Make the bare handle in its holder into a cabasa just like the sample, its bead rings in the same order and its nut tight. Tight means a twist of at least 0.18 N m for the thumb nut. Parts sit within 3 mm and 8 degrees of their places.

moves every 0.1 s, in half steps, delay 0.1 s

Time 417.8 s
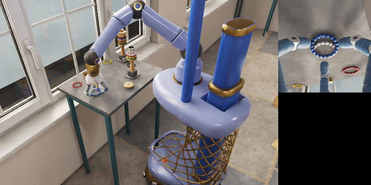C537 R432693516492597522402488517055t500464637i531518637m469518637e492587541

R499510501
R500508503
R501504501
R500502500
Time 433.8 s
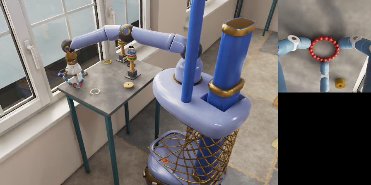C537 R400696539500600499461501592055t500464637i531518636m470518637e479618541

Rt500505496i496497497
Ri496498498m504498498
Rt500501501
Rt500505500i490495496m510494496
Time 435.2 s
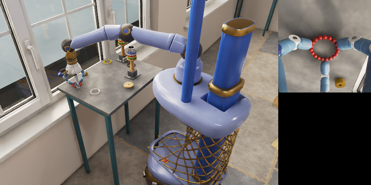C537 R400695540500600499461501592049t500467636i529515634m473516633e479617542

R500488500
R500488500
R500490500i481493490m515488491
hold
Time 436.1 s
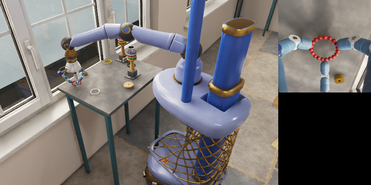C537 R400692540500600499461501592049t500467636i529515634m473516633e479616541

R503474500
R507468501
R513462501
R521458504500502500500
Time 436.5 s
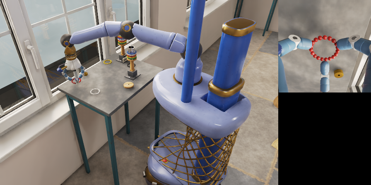C537 R401685540500600499461501592049t500467636i529515634m473516634e481610542

R530460507t500515493i481493491m515488492e527450530
R541464513500502500500
R550468515499504499500
R554468517499506499500
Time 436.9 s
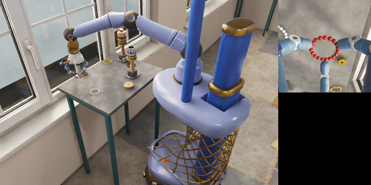C537 R408678542499600500463500593033t500474633i520513630m478511631e489597549

R551468517t500510495i488492495m514494494
R531480511t500500503i505501507m498504506
Rt500500504i504500508m499503507
Rt500500505i503501507m498502507
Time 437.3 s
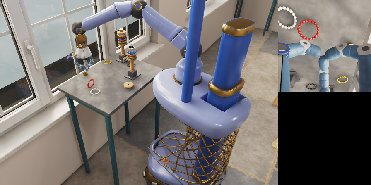C537 R416673544499600499465500594010t500484630i510507628m490505628e495590553

Rt500503502
Rt500505500i496498500m504498500
Rt500506500i496497500m504498500
Rt500505500i496497500m504498500
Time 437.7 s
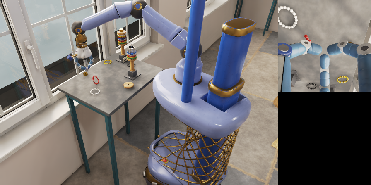C537 R416673544499600499465501594009t500487633i511506632m490506632e494590553

Rt500505500i496497500m504498500
Rt500505500i496498500m504497500
Rt500505500i496498500m504498500
Rt500503498i496498497m504498497
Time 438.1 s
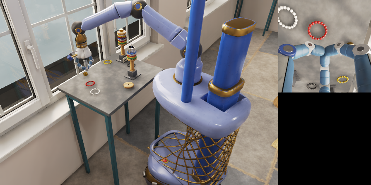C537 R416673544499600499465501594000t500492633i507504633m493504633e494590553

Rt500503498i495497497m504497497
Rt500504497m505497496
Rt500504498m505497497
hold
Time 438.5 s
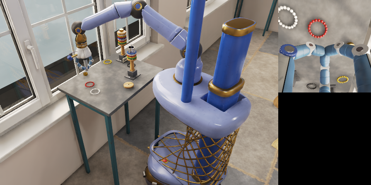C537 R416673544499600499465501594000t500493634i507504634m494504634e494590553

hold
R501500499500502500500
R501502499500504500500
R503506497500506500500t500502498i497498497m503498497
R503512497500510500500t500500498i499499498m501499498
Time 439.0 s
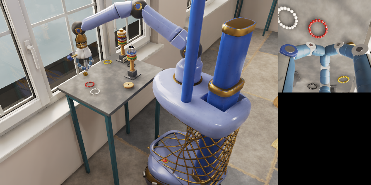C537 R417674544500600499467501594000t500493634i507504634m494504634e494590553

R503514494500512500500t500494499i504503499m495502499
R503516494500514500500t500498499i501501499m499500499
R503516494500514500500t500494500i505503500m494503500
R503516492500514500500t500498500i502501500m498501500
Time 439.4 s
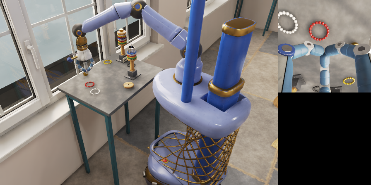C537 R417677543500600499477501597005t500489633i509505633m491505633e494590552

R503516492500514500500t500493500i507504500m493504500
R504514493500514500500t500498500i502501500m498501500
R506514494500514500500t500494500i506504500m494504500
R503514494500514500500t500498500i502501500m498501500
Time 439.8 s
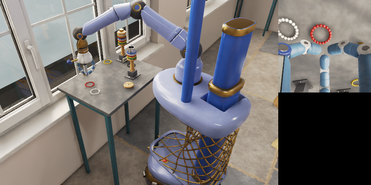C537 R418681541500600499486501599015t500484633i514508633m487508633e493590551

R503516494500514500500t500493500i506504500m494504500
R504516496500514500500t500499500i502501500m498501500
R503516494501512501500t500494500i506503500m494503500
R501516496501508501500t500499500i502501500m498501500
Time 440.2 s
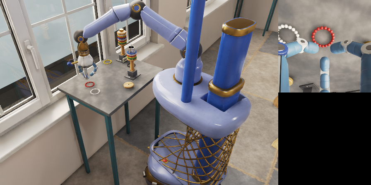C537 R418684540500600499497501600025t500479633i518510633m482510633e493591550

R500518497500504500500t500493500i506503500m494504500
R500520500t500499500i501501500m499501500
R500518500t500493500i506503500m494503500
R500516500t500499500i501501500m499501500
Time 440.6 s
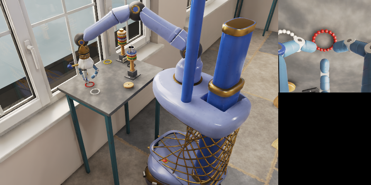C537 R418688540500600500500500600035t500475633i522513633m478513633e491592550

R500516500t500493500i506503500m494503500
R500516500t500499500i501501500m499501500
R500510500t500495502i506503503m494503503
R500506500t500496502
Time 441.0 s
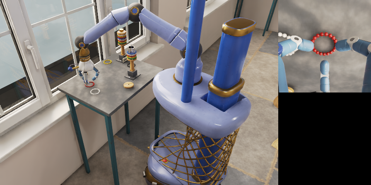C537 R418692540500600500500500600044t500470633i526515633m474515633e491594550

Ri504502503m496502503
hold
hold
R501502501
R501508501
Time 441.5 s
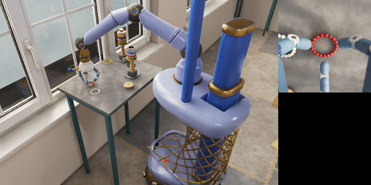C537 R418693540499600500500500600053t500466635i530517636m470517636e490594550

R501510499
R501512499
R500510500
R500510500
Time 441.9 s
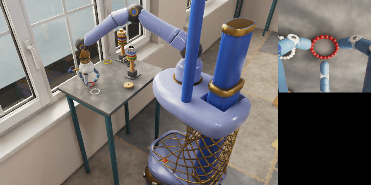C537 R419695540499600500500500600053t500466635i530517636m470517636e490595550

hold
R500504500
hold
hold
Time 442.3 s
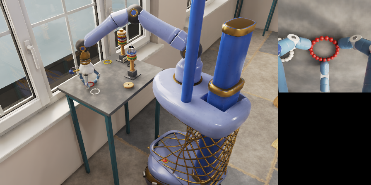C537 R418696540499600500500500600053t500466635i530517636m470517636e490596550

hold
R500502500t500502499i496498497
R500504500
Ri496498497
Rt500505499i496498500m506496498
Rt500505498i497498500
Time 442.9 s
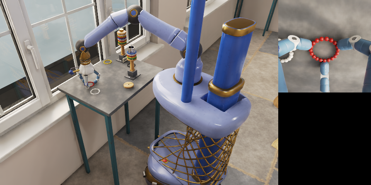C537 R418696540499600500500500600050t500467634i528516634m470517636e489596550

hold
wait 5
R501500501
R501498501
R500496500e501502507
